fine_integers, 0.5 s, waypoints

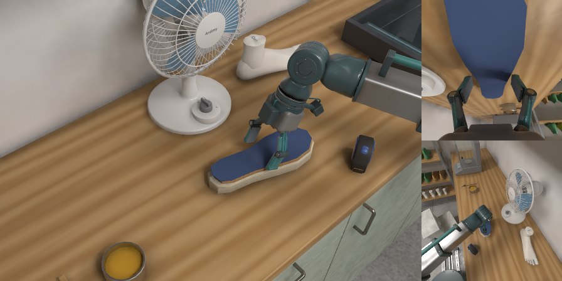R 416 -601 51, 37 -7 -93, 19 98 0, 76. Base. Camera 921 -168 811, -43 -51 -74, -77 64 1
41598,-60117,5087,2673,27412,-506,7641,0,0,0

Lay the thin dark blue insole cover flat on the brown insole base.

41599,-60117,4957,2674,27418,-508,9553,-9,1,-1
